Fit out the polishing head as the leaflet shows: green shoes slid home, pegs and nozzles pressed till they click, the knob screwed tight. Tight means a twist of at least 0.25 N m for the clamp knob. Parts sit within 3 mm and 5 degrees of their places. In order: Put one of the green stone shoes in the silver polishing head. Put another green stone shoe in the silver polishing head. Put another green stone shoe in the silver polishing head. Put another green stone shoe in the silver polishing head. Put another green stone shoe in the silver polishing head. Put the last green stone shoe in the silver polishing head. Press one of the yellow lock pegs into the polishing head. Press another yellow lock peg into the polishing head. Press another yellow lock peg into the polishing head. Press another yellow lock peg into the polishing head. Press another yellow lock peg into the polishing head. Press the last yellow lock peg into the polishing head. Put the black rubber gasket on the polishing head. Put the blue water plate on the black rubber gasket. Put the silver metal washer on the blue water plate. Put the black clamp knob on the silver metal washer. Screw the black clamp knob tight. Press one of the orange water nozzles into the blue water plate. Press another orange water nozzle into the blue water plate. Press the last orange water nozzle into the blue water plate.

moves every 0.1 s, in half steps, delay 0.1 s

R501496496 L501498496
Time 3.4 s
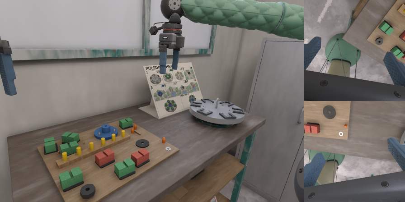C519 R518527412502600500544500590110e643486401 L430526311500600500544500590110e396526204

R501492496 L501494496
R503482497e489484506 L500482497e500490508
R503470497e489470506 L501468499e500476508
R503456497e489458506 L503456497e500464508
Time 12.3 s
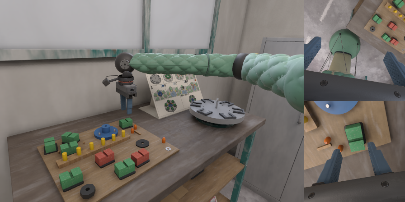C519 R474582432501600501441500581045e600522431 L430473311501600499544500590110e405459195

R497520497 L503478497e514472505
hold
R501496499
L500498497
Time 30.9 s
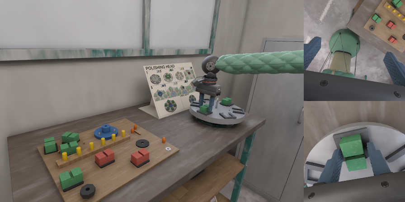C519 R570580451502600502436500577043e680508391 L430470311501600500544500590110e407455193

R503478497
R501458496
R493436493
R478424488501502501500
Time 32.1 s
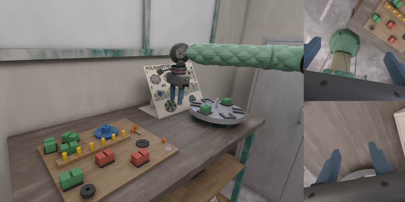C519 R524567434502600501458500591045e649512415 L431470311500600499544500590110e407454194

R380506450501524501500
R381502448501524501500
R381504448500526500500
R381508451500526500500e368518540
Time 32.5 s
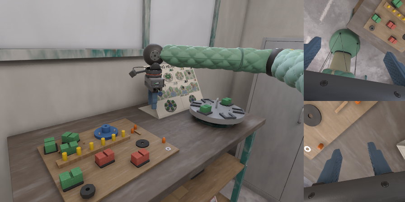C519 R498569423502600501476500597045e623517427 L430470311501600499544500590110e407454194

R380510452500524503500e365514532
R380506452500524503500e366512525
R380506450500524500500
R375504448500524500500
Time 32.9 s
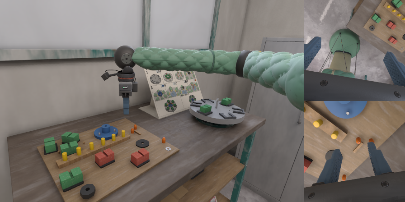C519 R470572413502600500495500600045e594519432 L431470311500600499544500590110e408454193

R377506450501524501500
R380508450501524501500
R381508451501524501500
R380510452501520501500e362516480
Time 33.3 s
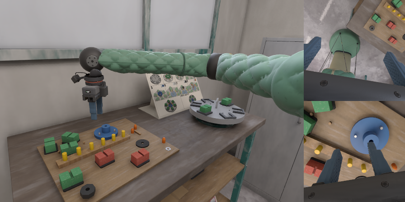C519 R443574402502600500514499599045e565523431 L430470311501600499544500590110e408454194

R396522459500514500500e383512478
R424536470499508501500
R461542483
R490536493
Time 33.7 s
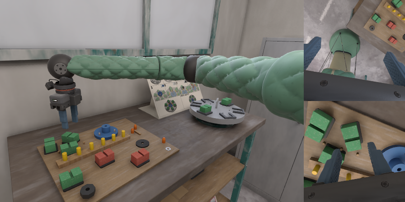C519 R425582395503600499521500598045e548526428 L430470311501600500544500590110e408454194

R501520499501500501500
hold
hold
hold
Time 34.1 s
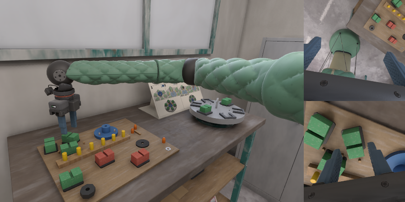C519 R425585395502600500521500598045e547527428 L431470311500600500544500590110e408454194

R501514496
R503532494
R503540497
R501536499501500501474
